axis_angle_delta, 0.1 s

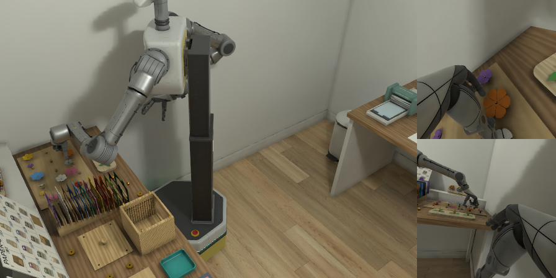R 162 -140 58, 32 54 -78, 87 16 47, 104, tips 9 -10 133, 25 112 135, 6 113 135, -11 113 131. L 586 167 23, 2 1 -100, -60 80 0, 29, tips 15 -19 122, 16 -82 124, 7 -47 80, -11 -43 71. Base. Camera -226 1709 1349, 3 -79 -62, -100 -4 0

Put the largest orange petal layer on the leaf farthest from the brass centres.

right position: 0.0 0.0 0.0; rotation: -0.95 -0.32 -0.05 0.1; thumb: 0.0 0.0 0.0; index: 0.0 0.0 0.0; middle: 0.0 0.0 0.0; ring: 0.0 0.0 0.0
left position: 0.0 0.0 -0.4; rotation: 0.14 -0.96 -0.23 0.1; gripper: 2.9; thumb: 0.0 0.0 0.0; index: 0.0 0.0 0.0; middle: 0.0 0.0 0.0; ring: 0.0 0.0 0.0
base: 0.0 0.0 0.0
